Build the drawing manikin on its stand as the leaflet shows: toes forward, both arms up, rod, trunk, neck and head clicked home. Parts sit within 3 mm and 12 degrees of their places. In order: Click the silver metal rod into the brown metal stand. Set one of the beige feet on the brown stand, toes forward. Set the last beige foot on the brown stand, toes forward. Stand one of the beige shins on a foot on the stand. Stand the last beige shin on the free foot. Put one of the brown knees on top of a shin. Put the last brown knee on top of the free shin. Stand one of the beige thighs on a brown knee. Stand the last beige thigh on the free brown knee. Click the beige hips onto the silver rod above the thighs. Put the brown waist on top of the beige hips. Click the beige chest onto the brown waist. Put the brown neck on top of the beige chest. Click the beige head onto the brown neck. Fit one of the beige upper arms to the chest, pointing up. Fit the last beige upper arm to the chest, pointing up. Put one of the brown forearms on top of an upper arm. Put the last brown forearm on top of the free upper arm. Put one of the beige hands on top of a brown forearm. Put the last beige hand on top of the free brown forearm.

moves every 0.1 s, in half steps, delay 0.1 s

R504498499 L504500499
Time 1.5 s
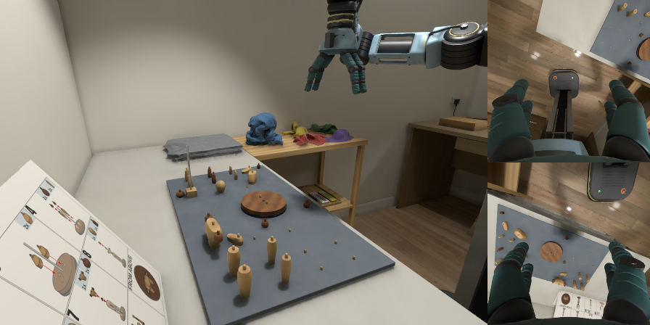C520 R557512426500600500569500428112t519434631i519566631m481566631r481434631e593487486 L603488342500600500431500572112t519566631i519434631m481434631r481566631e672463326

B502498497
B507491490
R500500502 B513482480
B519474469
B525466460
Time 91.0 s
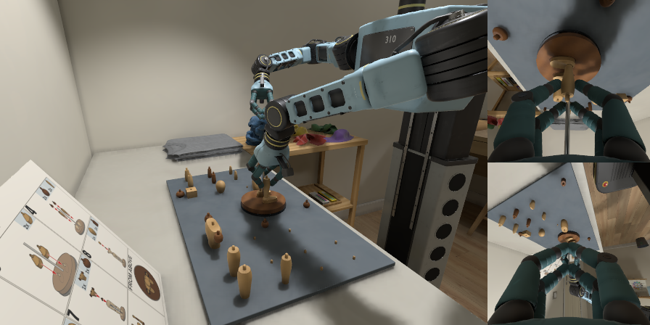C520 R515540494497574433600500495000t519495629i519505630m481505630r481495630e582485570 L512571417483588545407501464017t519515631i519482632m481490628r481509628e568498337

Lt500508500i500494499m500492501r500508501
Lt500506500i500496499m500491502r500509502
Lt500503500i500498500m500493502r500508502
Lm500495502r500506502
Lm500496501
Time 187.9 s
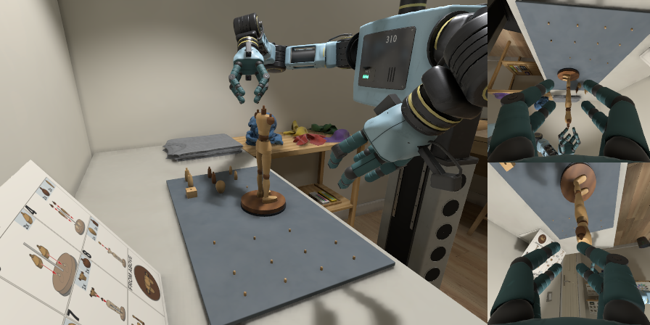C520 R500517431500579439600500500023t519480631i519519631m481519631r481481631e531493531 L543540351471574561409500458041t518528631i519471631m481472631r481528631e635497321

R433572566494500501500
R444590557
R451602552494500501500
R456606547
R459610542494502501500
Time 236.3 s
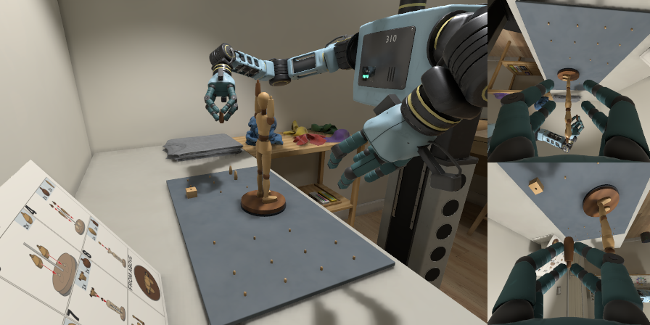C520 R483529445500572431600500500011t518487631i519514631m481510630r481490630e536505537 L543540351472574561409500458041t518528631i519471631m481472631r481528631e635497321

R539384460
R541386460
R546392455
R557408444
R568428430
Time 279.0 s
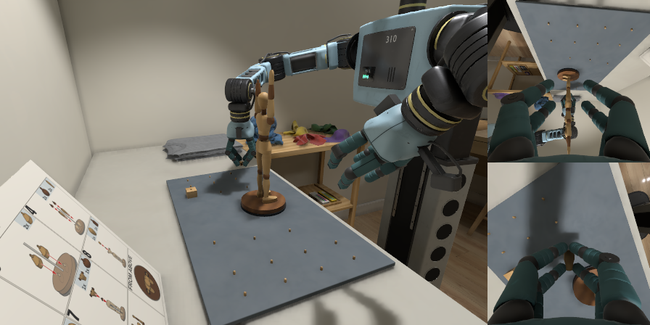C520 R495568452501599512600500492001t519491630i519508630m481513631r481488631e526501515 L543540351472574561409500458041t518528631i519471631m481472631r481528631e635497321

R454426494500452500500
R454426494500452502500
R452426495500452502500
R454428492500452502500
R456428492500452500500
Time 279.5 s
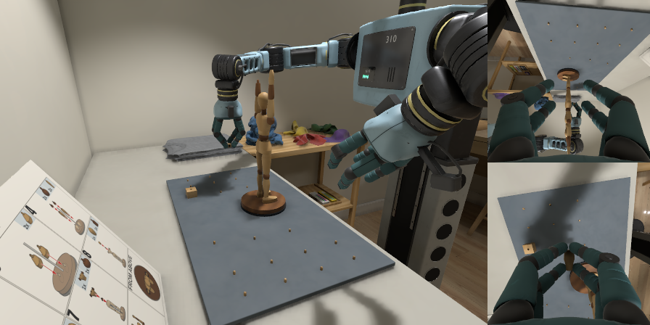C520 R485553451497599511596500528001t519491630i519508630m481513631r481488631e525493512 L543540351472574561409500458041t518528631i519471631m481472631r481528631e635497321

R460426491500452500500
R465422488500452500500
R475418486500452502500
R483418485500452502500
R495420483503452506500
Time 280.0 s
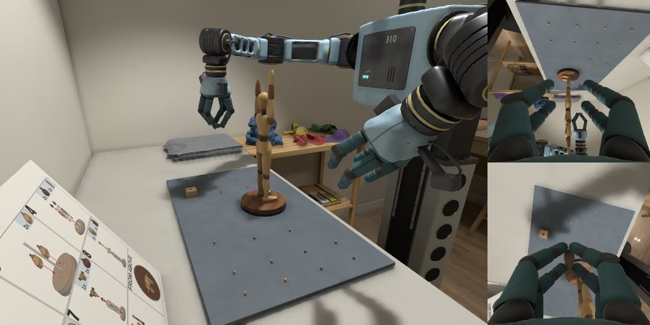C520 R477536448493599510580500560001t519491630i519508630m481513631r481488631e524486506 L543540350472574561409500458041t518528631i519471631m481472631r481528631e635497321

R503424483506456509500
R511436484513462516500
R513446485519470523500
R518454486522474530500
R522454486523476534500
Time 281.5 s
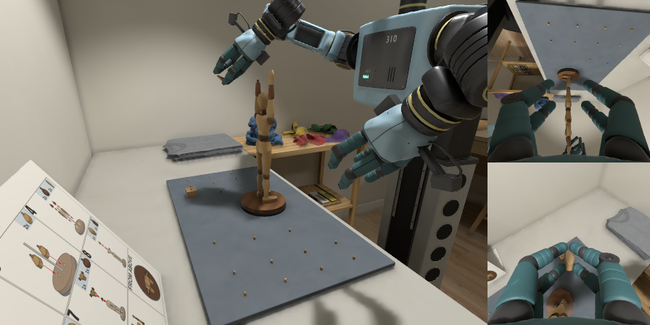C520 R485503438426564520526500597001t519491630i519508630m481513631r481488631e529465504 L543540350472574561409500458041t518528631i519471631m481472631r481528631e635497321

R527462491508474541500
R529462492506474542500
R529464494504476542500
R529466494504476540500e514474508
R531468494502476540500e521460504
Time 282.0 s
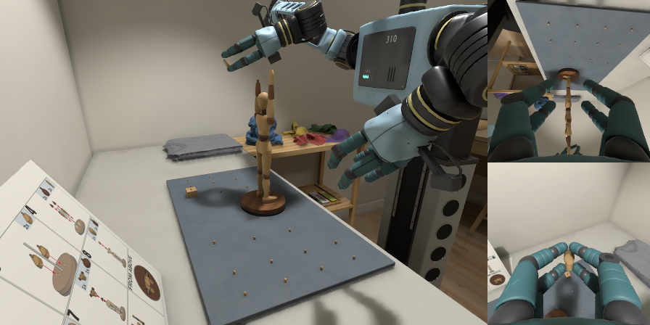C520 R491495435408538507507500600001t519491630i519508630m481513631r481488631e531460506 L543540351472574561409500458041t518528631i519471631m481472631r481528631e635497321

R535470493500476541500e532444496
R539476493498476541500e540434486
R544484494498476541500e544436473
R544494494496476542500e540446462
R544504496495476540500e535456451
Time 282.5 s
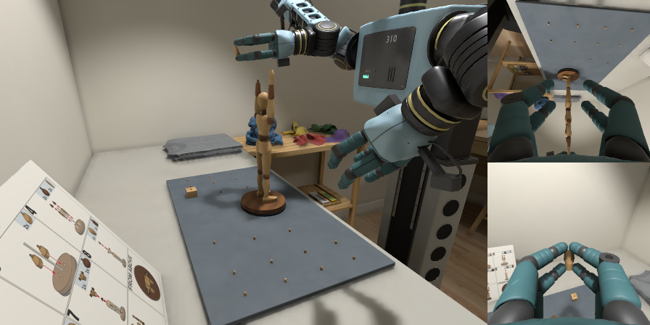C520 R498489433401508489489500599001t519491630i519508630m481513631r481488631e537448505 L543540351472574561409500458041t518528631i519471631m481472631r481528631e635497321

R544514498493476538500e532468435
R542524498491476538500e533476414
R544534498492474532500e529488407
R542540494492476524500e525500406
R529546492496482513500e520512415
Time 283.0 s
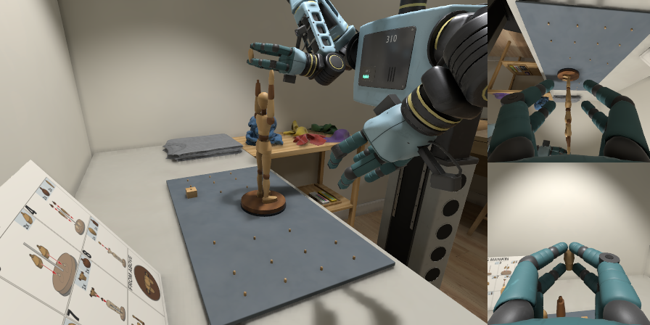C520 R507493431407480471470500595001t519491630i519508630m481513631r481488631e545441490 L543540350472574561409500458041t518528631i519471631m481472631r481528631e635496321

R514546489e516518424
R505532493e511516449
R502516498
hold
hold
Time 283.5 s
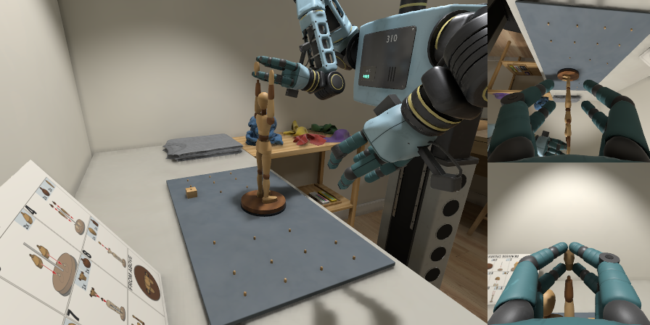C520 R510500429409476466465500593001t519491630i519508630m481513631r481488631e548443477 L543540350472574561409500458041t518528631i519471631m481472631r481528631e635496321

hold
hold
L479480526500506500500
L457462551500514500500
R500500502 L436448571500520500500
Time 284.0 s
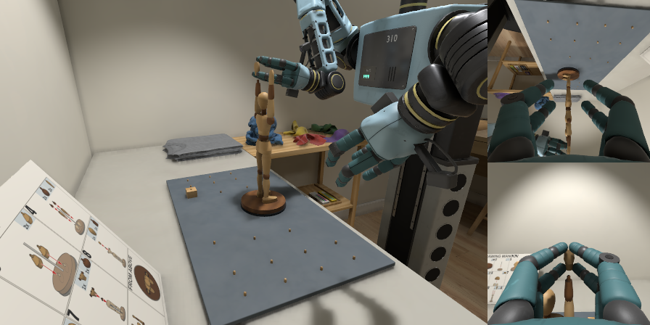C520 R510500429409476466465500594001t519491630i519508630m481513631r481488631e548443477 L541538352473574561409500460041t518528631i519471631m481472631r481528631e634496320

L429442579500522500500
L428440581502520502500
L430440582502520502500
L430440582502520502500
L430438582502522502500e392442520
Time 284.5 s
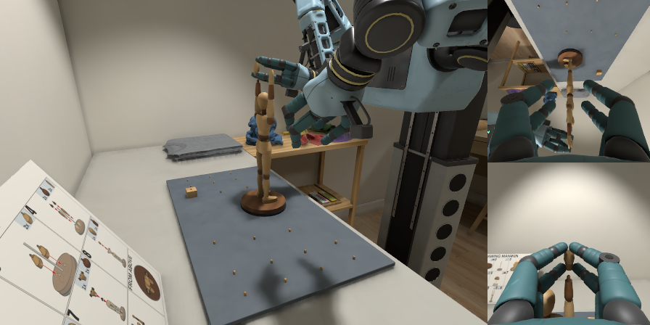C520 R510500429409476466465500594001t519491630i519508630m481513631r481488631e548444477 L526527369483574565403500474041t518528631i519471631m481472631r481528631e613485317

L431442578502520502500e396442530
L438448571502518502500e409452534
L458464549
hold
hold
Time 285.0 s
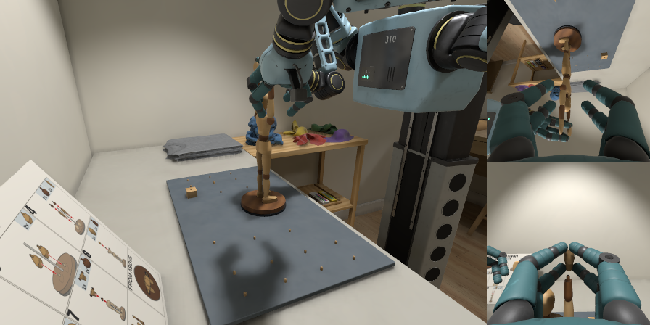C520 R509500429409476466465500594001t519491630i519508630m481513631r481488631e548444477 L514516383492573568401501487041t518528631i519471631m481472631r481528631e592474323

L503496504500500502500
hold
hold
hold
hold
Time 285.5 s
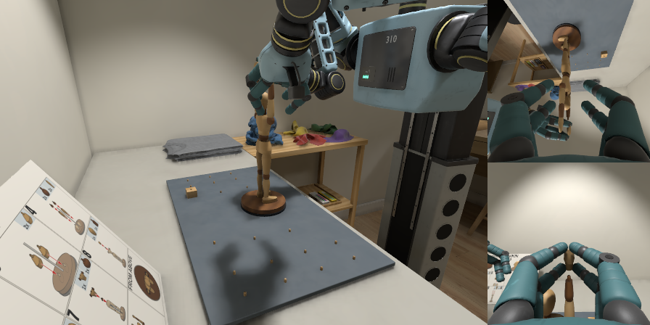C520 R510500429409476466465500594001t519491630i519508630m481513631r481488631e548444477 L513516383491573568401500487041t518528631i519471631m481472631r481528631e592473323

L503498504
hold
L501498504
hold
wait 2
R505506503496500501500e500506488
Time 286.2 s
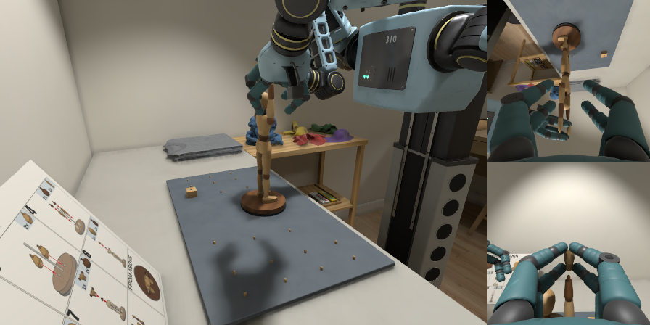C520 R510500429409476466465500594001t519491630i519508630m481513631r481488631e548444477 L513516383491573568401500487041t518528631i519471631m481472631r481528631e591473323

R507512505492500500500e498510480
R505512505e499510482
hold
hold
hold
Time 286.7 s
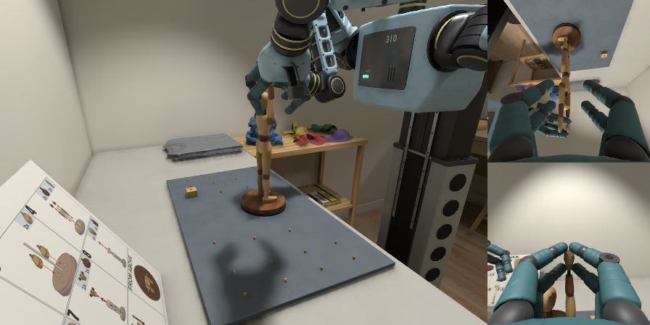C520 R510502429409475467465503594001t519491630i519508630m481513631r481488631e548445474 L513516383491573568401500487041t518528631i519471631m481472631r481528631e591473323

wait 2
R502502502504500501500
R502504500506500501500
R502508500
R502508502502500502500
R503510504
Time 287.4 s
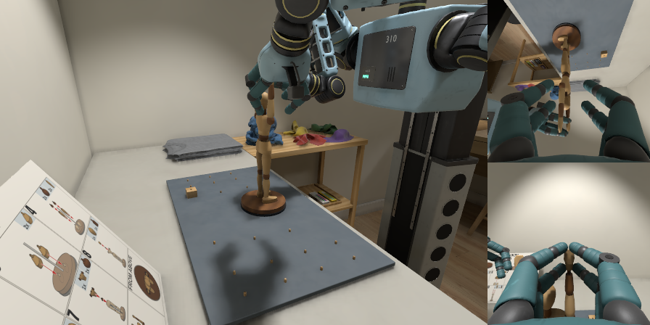C520 R510503429409476466465500594001t519491630i519508630m481513631r481488631e548445473 L513516383491573568401500487041t518528631i519471631m481472631r481528631e591473323

R503508504
hold
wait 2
R500500502
hold
Rt500499500i500501500m500498499r500501499
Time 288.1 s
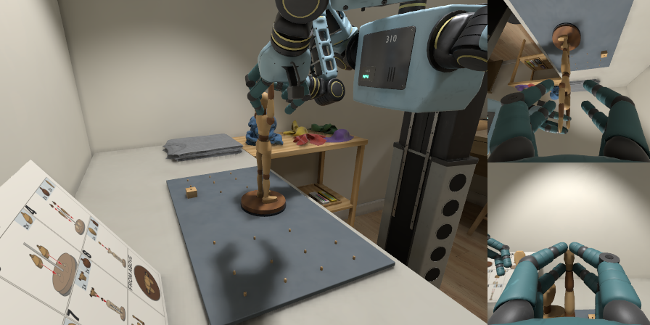C520 R510504429409475466465500594001t519491630i519508630m481513631r481488631e548447472 L513516383491573568401500487041t518528631i519471631m481472631r481528631e591473323

R503500504t500494501i500507501m500503500r500496500
Rt500488501i500513501m500508500r500491500
Rt500488500i500513500m500510500r500489500
Rt500492500i500509500
Rt500496500
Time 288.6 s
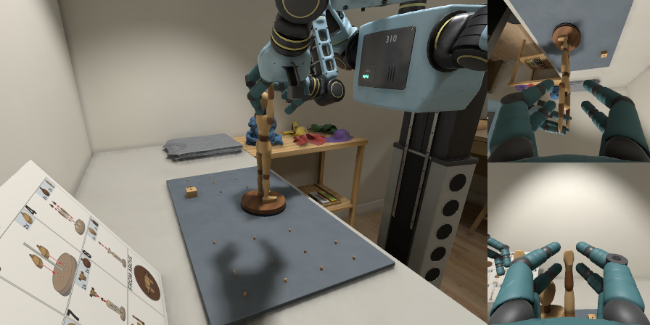C520 R510504429409475466465500594024t519479631i519520631m481520631r481480631e547447472 L513516383491573568401500487041t518528631i519471631m481472631r481528631e591473323

hold
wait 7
R507490505 Lt500495500i500505500m500505500r500495500
R512480508
R516466509 Lt500495500i500505500m500505500r500495500
R512452508500502498500e531456525 Lt500495500i500505500m500505500r500495500
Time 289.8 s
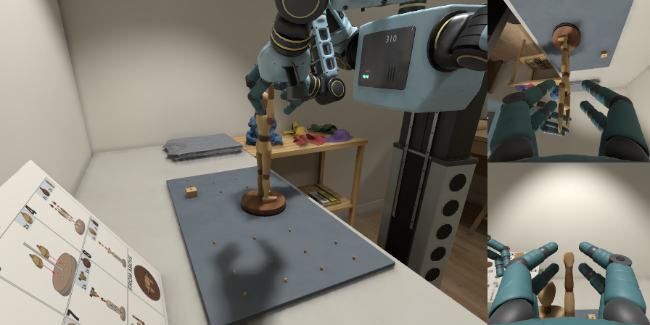C520 R511503429409475466465500594029t519477631i519523631m481523631r481477631e548446473 L513516383491573568401500487034t518525631i519475631m481475631r481525631e591473323

R488442510501510494500e544442537 Lt500497499i500504499m500504499r500496499
R462438513504518489500e543440555 Lt500490497i500514496m500514496r500486496
R452446513508524478500e530450572 Lt500497499i500504499m500504499r500496499
R453456511508526468500e508466584 Lt500493498i500510497m500510497r500490497
R457468510507526462500e497480580 Lt500504502i500495502m500495502r500506502
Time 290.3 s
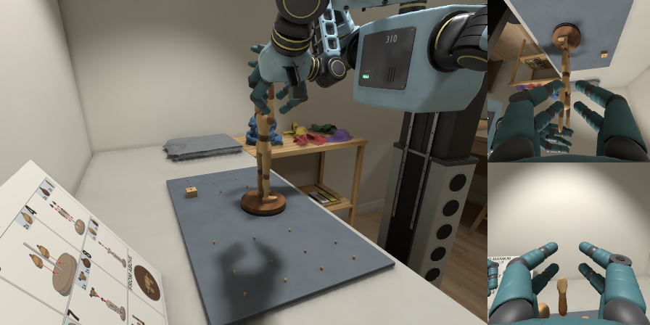C520 R507492431405482473473500596029t519477631i519523631m481523631r481477631e555435482 L513516383491573568401500487015t518516629i519485629m481485629r481514629e591473323

R459478512507524460500 L501494506498498500500r500506502
R458488526506522458500 L500468522494488499500
R458496545504522458500e484504576 L498436541489478498500
R456506567502524457500e481510583 L495412560487470496500
R457512583500526457500e472522591 L493402569485466497500
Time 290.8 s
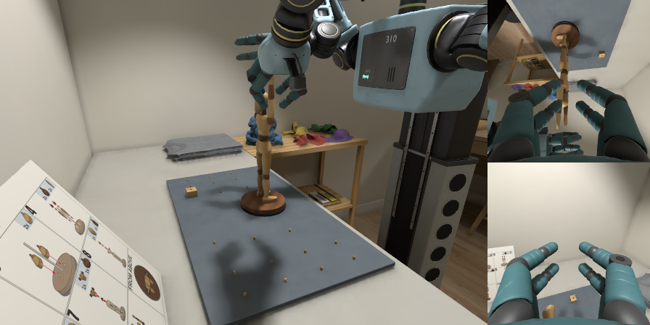C520 R497489435401512491491500600029t519477631i519523631m481523631r481477631e554432498 L513512386488575565402500482023t518520631i519481631m481481631r481519631e592471324

R461516593500526459500e471532595 L491406579485462495500
R463518597498524460500e479534594 L492418587487462494500
R464520602496524460500e489534592 L491442601487462494500
R465520606494524458500e488546596 L491464612489462494500
R466522612494526458500e491552593 L490486620488462492500
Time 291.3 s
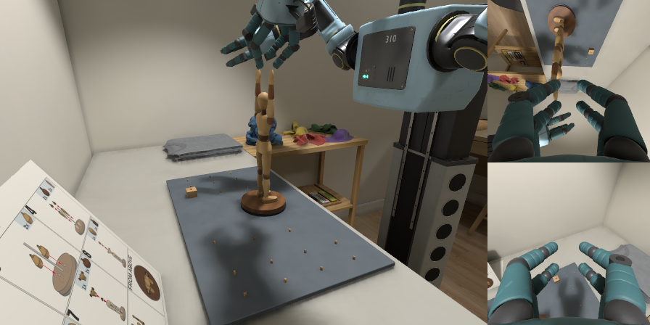C520 R488493455409541509510500600029t519477631i519523631m481523631r481477631e550438518 L510494402475582551410500456023t518520631i519480631m481481631r481520631e588456332

R468522612495524460500e499548582 L489500622488464492500
R478516579495518472500 L489512612488466492500
R491508540 L492516595491472494500
L497514560495480497500
L501506526
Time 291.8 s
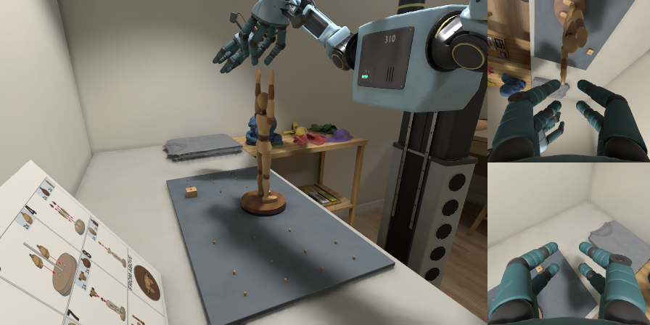C520 R482497474424563518524500597029t519477631i519523631m481523631r481477631e550446534 L507494426469588536425500434023t518520631i519480631m481481631r481520631e579441352

hold
hold
hold
hold
hold
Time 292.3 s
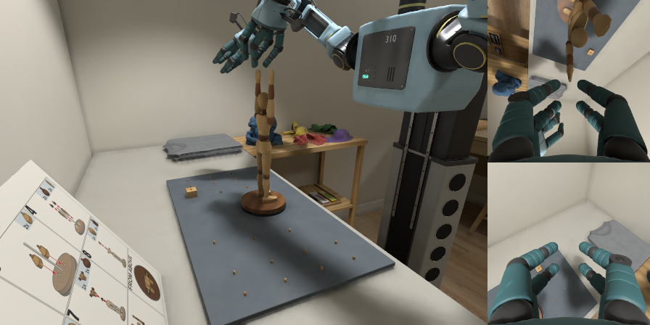C520 R483497474424563519525500597029t519477631i519523631m481523631r481477631e550446534 L507494429467588534428500431023t518520631i519480631m481481631r481520631e578440356

hold
R504498497 L506500497
hold
L504498497
hold
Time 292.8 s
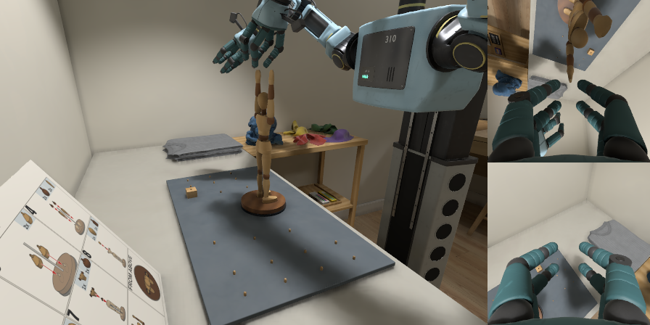C520 R483497474424563519525500597029t519477631i519523631m481523631r481477631e550446534 L507495429467588534428500431023t518520631i519480631m481481631r481520631e578440356

hold
hold
L498514502500502500500
L494528503500504500500
L493534503
L494528503
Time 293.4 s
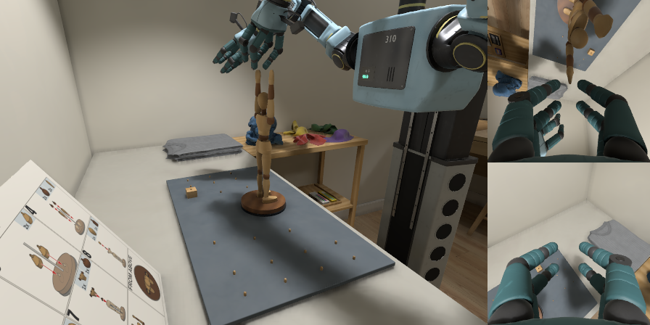C520 R483497474424563519525500597029t519477631i519523631m481523631r481477631e550446534 L507496430468588534427500432023t518520631i519480631m481481631r481520631e577440356

L498518502
hold
hold
hold
hold
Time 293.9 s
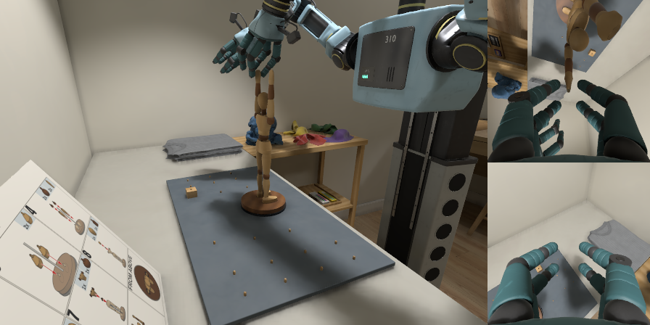C520 R483497474424563519525500597029t519477631i519523631m481523631r481477631e550446534 L506500430468588534426500432023t518520631i519480631m481481631r481520631e576441356

Lt500494500i500505500m500504500r500495500
hold
Lt500494500m500505500
Lt500494500i500505500m500505500r500495500
Lt500494500i500505500m500504500r500495500
Lt500494500m500505500
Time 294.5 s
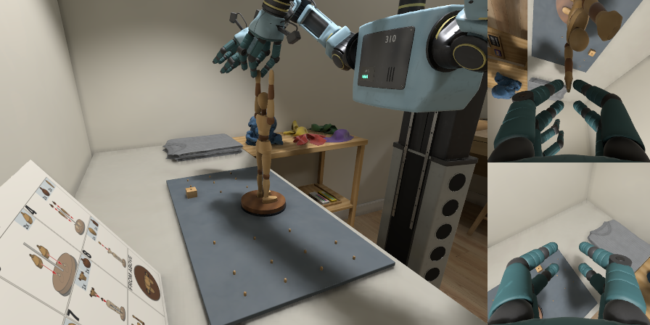C520 R483497474424563519525500597029t519477631i519523631m481523631r481477631e550446534 L506500430468588534426500432011t518513631i519485631m481486631r481515631e576441356

Lt500498500i500500501m500505500r500495500
Lt500500499i500499500r500495500
Li500500499m500505500
Lm500505500r500495500
Lt500498500i500504499m500501500r500499500
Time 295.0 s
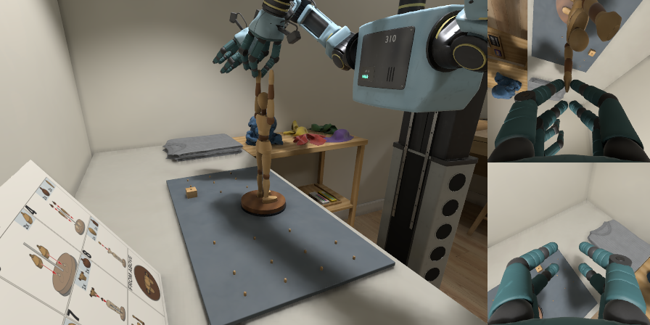C520 R483497474424563519525500597029t519477631i519523631m481523631r481477631e550446534 L506500430468588534426500432008t518510631i519486632m481492631r481508631e576441356

Lt500496499i500507498m500503498r500496498
hold
Lt500496498i500506498m500504498r500496498
hold
L502500500500506500500
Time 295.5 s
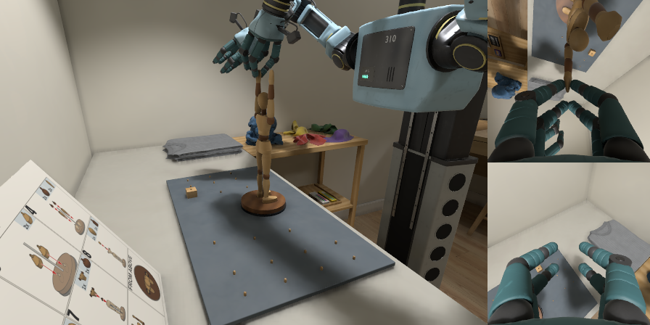C520 R483497474424563519525500597029t519477631i519523631m481523631r481477631e550446534 L506500430468588534426500432005t518509631i519488631m481493631r481506631e576441356

L502500502500518500500
L504500501500528500500
L504500501502536500500
L506498499502538500500
L504498499500538500500
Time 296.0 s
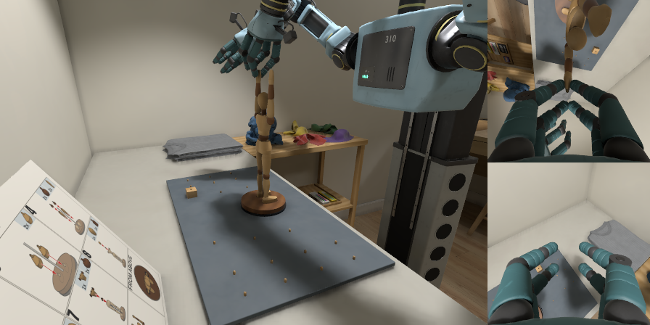C520 R483497474424563519525500597029t519477631i519523631m481523631r481477631e550446534 L506500431473588538418500443005t518509631i519488631m481493631r481506631e573445354

L504500501500534500500
L504500501500530500500
L504500501500522500500
hold
hold
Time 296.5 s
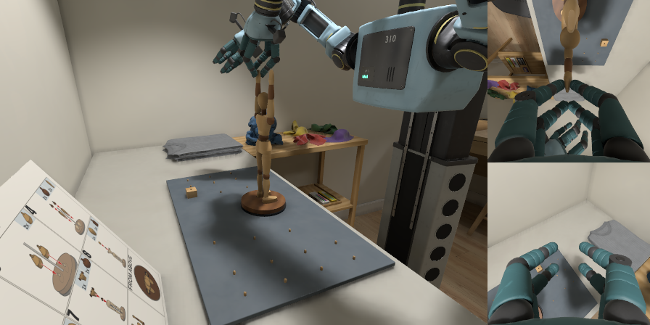C520 R483497474424563519525500597029t519477631i519523631m481523631r481477631e550446534 L506500431484588544406500465005t518509631i519488631m481493631r481506631e570450352

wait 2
Lt500498499i500503499m500502499r500498499
Lt499500500i500501500m500501500r500501500
Lt500502500i500498500m500498500r500502500
Lt500504500i500496500m500495500r500504500
Lt501510500i500489500m500488500r500512500
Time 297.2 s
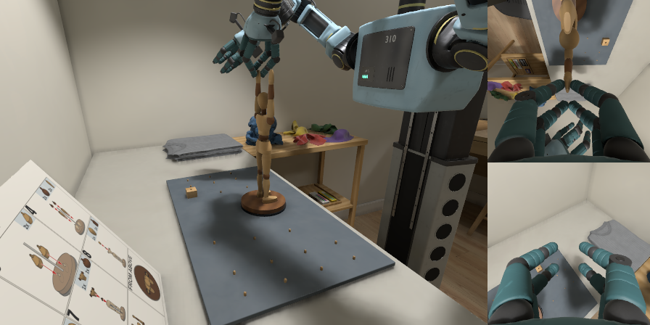C520 R483497474424563519525500597029t519477631i519523631m481523631r481477631e550446534 L507500431485588544406500466007t518510631i519487631m481493631r481508631e569450352

Li500491500
Li500497500
Lm500496500r500504500
hold
hold
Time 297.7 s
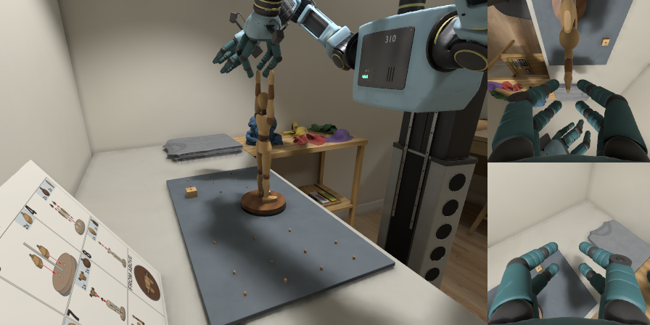C520 R483497474424563519525500597029t519477631i519523631m481523631r481477631e550446534 L507500431485588544406500466024t519520631i519479631m481481631r481519631e569450352

L510492480
L518482456
L531472425
L539466403
L542466390e566512430
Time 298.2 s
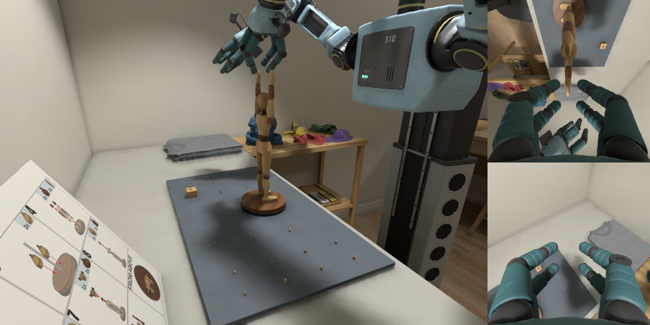C520 R482497474424563519525500597029t519477631i519523631m481523631r481477631e550446534 L509497423484588544406500466024t519520631i519480631m481480631r481520631e573451348

L545470384e569518434
L545478382e571524436
L545486382
L545490384
L543494392
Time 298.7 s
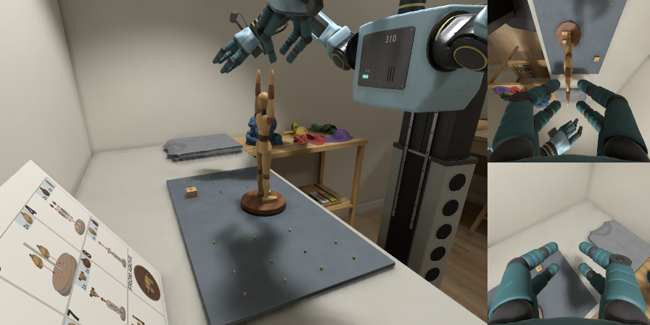C520 R483497474424563519525500597029t519477631i519523631m481523631r481477631e550446534 L518492398484588545406500466024t519520631i519480631m481480631r481520631e588455332

L531496425
hold
L506500489498502498500
hold
hold
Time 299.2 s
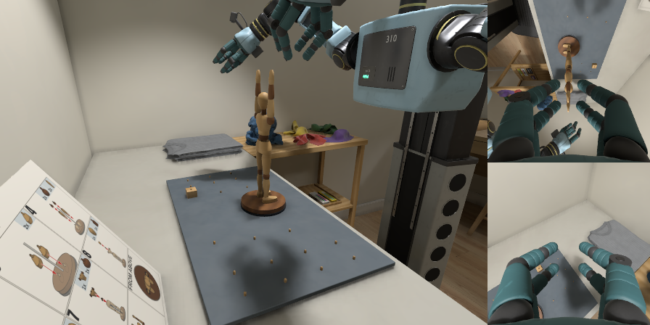C520 R483497474424563519525500597029t519477631i519523631m481523631r481477631e550446534 L523492386484588545406500467024t519520631i519480631m481480631r481520631e597461326

L502500502
hold
hold
hold
hold
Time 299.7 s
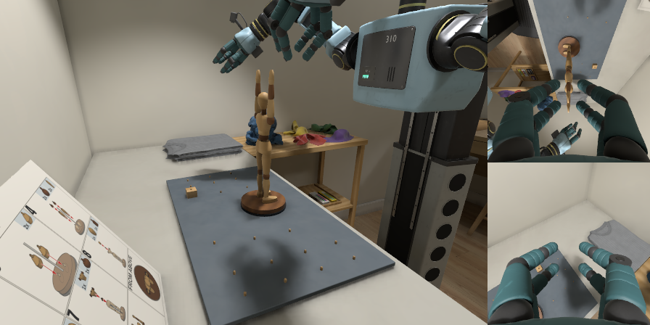C520 R483497474424562519525500597029t519477631i519523631m481523631r481477631e550446534 L523492386485588544406500467024t519520631i519480631m481480631r481520631e597461326

hold
hold
hold
hold
hold
